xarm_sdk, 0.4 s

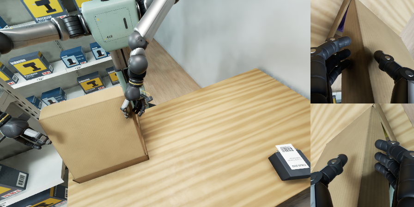R 629 -474 311, 24 35 -91, -51 -75 -42, 47, tips 0 -35 145, 23 30 147, 0 29 147, -23 29 147. L 639 -79 302, 19 -38 -91, 39 -82 42, 39, tips 0 29 145, 23 -28 147, 0 -28 147, -23 -28 147. Base. Camera 1073 -59 805, -65 15 -74, 35 93 -12
right.set_servo_cartesian([629.0, -474.2, 311.3, -154.9, -0.1, -34.5])
right.set_gripper_position(316)
right.move_thumb(0.0, -35.2, 145.2)
right.move_index(23.0, 29.6, 146.7)
right.move_middle(0.0, 29.3, 146.8)
right.move_ring(-23.0, 29.4, 146.8)
left.set_servo_cartesian([639.3, -78.8, 301.9, 155.1, -0.2, 25.7])
left.set_gripper_position(266)
left.move_thumb(0.0, 29.4, 145.0)
left.move_index(23.0, -27.7, 146.5)
left.move_middle(0.0, -27.8, 146.6)
left.move_ring(-23.0, -27.9, 147.1)
base.move(0.0, 0.0, 0.0)

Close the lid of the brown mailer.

right.set_servo_cartesian([630.3, -473.5, 311.0, -154.9, 0.0, -34.6])
right.set_gripper_position(278)
right.move_thumb(0.0, -32.3, 144.7)
right.move_index(23.0, 27.6, 146.7)
right.move_middle(0.0, 26.7, 146.3)
right.move_ring(-23.0, 26.8, 146.3)
left.set_servo_cartesian([639.7, -79.4, 301.9, 155.1, -0.2, 25.7])
left.set_gripper_position(269)
left.move_index(23.0, -27.8, 146.5)
left.move_middle(0.0, -27.4, 146.4)
left.move_ring(-23.0, -27.8, 146.1)
base.move(0.0, 0.2, 0.0)
